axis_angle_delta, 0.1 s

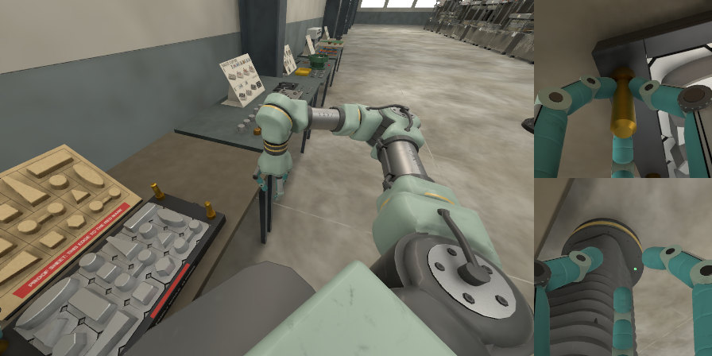R 401 -272 86, 0 0 -100, -75 -66 0, 40, tips 0 -29 146, 24 14 147, -25 14 147. L 400 383 39, 1 0 -100, 77 -64 1, 12, tips 0 14 145, 12 -8 146, -11 -7 145. Base. Camera 95 -44 494, 61 -40 -69, -55 -84 0

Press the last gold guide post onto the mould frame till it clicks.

right position: 0.0 0.0 0.0; gripper: 4.1; thumb: 0.0 0.0 0.0; index: 0.0 0.0 0.0; middle: 0.0 0.0 0.0
left position: 0.1 0.1 0.4; rotation: 0.19 -0.94 0.30 0.3; gripper: 0.0; thumb: 0.0 -0.2 -0.1; index: -0.2 0.2 -0.1; middle: 0.3 0.1 -0.2
base: 0.0 0.0 0.0
